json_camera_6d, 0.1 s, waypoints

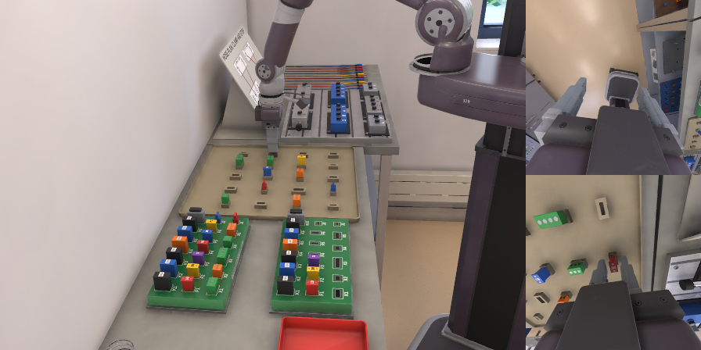R 30 -84 1466, 4 89 46, 12 -46 88, 27. L 436 133 679, 4 89 46, -81 -24 54, 94. Base. Camera 644, -4 -89 -46
{"right": {"position": [0.030, -0.084, 1.466], "rotation": [-0.992, -0.016, 0.125, 0.118, -0.463, 0.878], "gripper": 0.027}, "left": {"position": [0.436, 0.133, 0.679], "rotation": [-0.590, 0.397, -0.703, -0.806, -0.243, 0.540], "gripper": 0.094}, "base": [0.000, 0.000, 0.000]}

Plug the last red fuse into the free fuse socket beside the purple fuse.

{"right": {"position": [0.029, -0.079, 1.468], "rotation": [-0.992, -0.017, 0.123, 0.117, -0.467, 0.877], "gripper": 0.027}, "left": {"position": [0.436, 0.134, 0.678], "rotation": [-0.590, 0.396, -0.704, -0.806, -0.244, 0.539], "gripper": 0.094}, "base": [0.001, 0.000, 0.001]}
